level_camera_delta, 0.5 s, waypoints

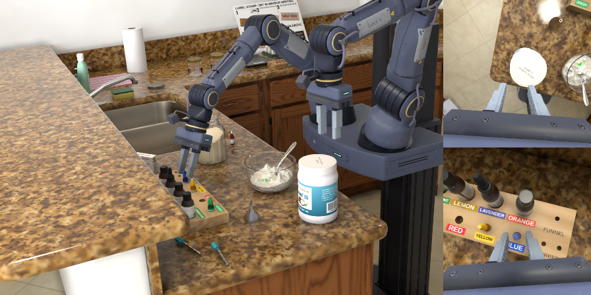R -154 669 1527, -30 91 -29, -68 0 73, 30. L 227 494 1314, 1 100 -1, -55 1 83, 38. Base. Camera 732, -3 37 93, 100 7 0

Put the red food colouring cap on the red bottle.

R493464543501503498507 L500500500 B500500500
